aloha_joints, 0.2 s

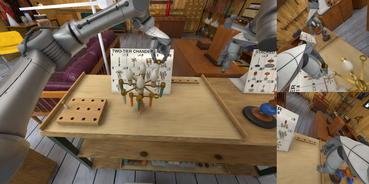R joints 120 91 -102 133 79 -80 90, 562 -341 1113, 0 1 -100, 91 -42 0, 46, tips 13 19 134, 25 82 135, 7 82 135, -11 44 71. L joints 93 35 -55 89 108 -73 -15, 623 -78 1100, 0 -1 -100, 0 100 -1, 8, tips 16 -34 134, 17 -68 135, 7 -49 67, -11 -46 60. Torso joints 627. Base. Camera 139 2 1332, 74 3 -67, 4 -100 0
[1.625, 0.617, -0.959, 1.552, 1.879, -1.277, -0.259, 0.08, 0.016, -0.034, 0.134, 0.017, -0.068, 0.135, 0.007, -0.049, 0.067, -0.011, -0.046, 0.060, 2.090, 1.586, -1.777, 2.314, 1.376, -1.395, 1.575, 0.45, 0.013, 0.019, 0.134, 0.025, 0.082, 0.135, 0.007, 0.082, 0.135, -0.011, 0.044, 0.071, 0.627, 0.000, 0.000, 0.000]

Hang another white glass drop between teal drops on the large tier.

[1.576, 0.618, -0.978, 1.592, 1.839, -1.241, -0.257, 0.00, 0.017, -0.048, 0.130, 0.018, -0.055, 0.131, 0.007, -0.049, 0.068, -0.011, -0.046, 0.060, 2.090, 1.586, -1.777, 2.313, 1.376, -1.395, 1.575, 0.45, 0.014, 0.019, 0.135, 0.025, 0.082, 0.135, 0.007, 0.082, 0.135, -0.011, 0.043, 0.070, 0.627, 0.000, 0.000, 0.000]
